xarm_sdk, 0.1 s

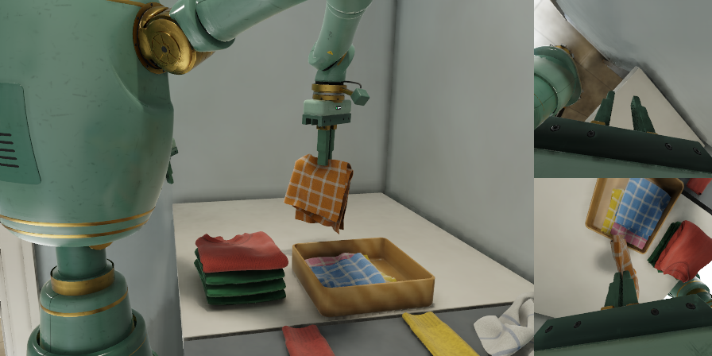R 265 -432 1025, -2 2 -100, -98 20 2, 3. L 374 88 887, 30 0 -95, 91 -30 29, 30. Base. Camera -654 -786 1222, 86 46 -24, 47 -88 1
right.set_servo_cartesian([264.8, -432.3, 1025.2, 178.6, 0.9, -101.3])
right.set_gripper_position(24)
left.set_servo_cartesian([374.2, 88.0, 887.1, 163.1, -5.4, 73.5])
left.set_gripper_position(230)
base.move(0.0, 0.0, 0.0)

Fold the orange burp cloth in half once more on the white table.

right.set_servo_cartesian([248.2, -442.9, 1026.3, 177.5, 1.1, -107.4])
right.set_gripper_position(35)
left.set_servo_cartesian([374.4, 88.0, 887.0, 163.1, -5.4, 73.5])
